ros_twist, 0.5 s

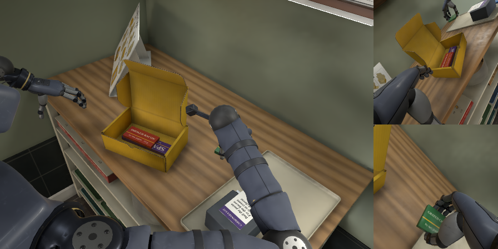R 556 -305 1012, 0 0 -100, 100 -10 0, 53, tips 16 12 124, 21 80 125, 4 80 125, -12 80 121, -27 76 109. L 449 247 1024, 12 -13 -98, -63 76 -17, 96, tips 15 24 116, 22 -118 116, 4 -119 118, -12 -119 114, -28 -114 95. Base. Camera -72 -450 1653, 69 31 -66, 44 -90 3

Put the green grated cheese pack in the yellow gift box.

right_twist: {linear: {x: -0.103, y: 0.202, z: 0.021}, angular: {x: 0.00, y: 0.01, z: 0.18}}
right_gripper: {position: 0.038}
right_thumb: {thumb_x: 0.000, thumb_y: 0.000, thumb_z: 0.000}
right_index: {index_x: 0.000, index_y: 0.000, index_z: 0.000}
right_middle: {middle_x: 0.000, middle_y: 0.000, middle_z: 0.000}
right_ring: {ring_x: 0.000, ring_y: 0.000, ring_z: 0.000}
right_little: {little_x: 0.000, little_y: 0.000, little_z: 0.000}
left_twist: {linear: {x: 0.000, y: 0.000, z: 0.000}, angular: {x: 0.00, y: 0.00, z: 0.00}}
left_gripper: {position: 0.096}
left_thumb: {thumb_x: 0.000, thumb_y: 0.000, thumb_z: 0.000}
left_index: {index_x: 0.000, index_y: 0.000, index_z: 0.000}
left_middle: {middle_x: 0.000, middle_y: 0.000, middle_z: 0.000}
left_ring: {ring_x: 0.000, ring_y: 0.000, ring_z: 0.000}
left_little: {little_x: 0.000, little_y: 0.000, little_z: 0.000}
cmd_vel: {linear: {x: 0.000, y: 0.000}, angular: {z: 0.000}}
